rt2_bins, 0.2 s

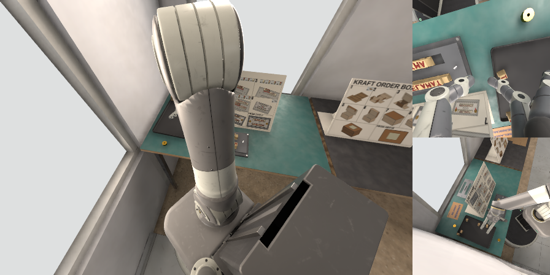R 427 -200 84, 0 -1 -100, 94 34 0, 28, tips 0 -27 176, 30 124 157, 0 24 178, -30 125 157. Base. Head -42 54. Camera -6 107 678, 43 -40 -81, -68 -74 0

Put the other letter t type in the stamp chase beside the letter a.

0 157 135 126 129 128 189 209 128 128 128 128 128 128 128 128 128 128 128 128 128 128 128 128 128
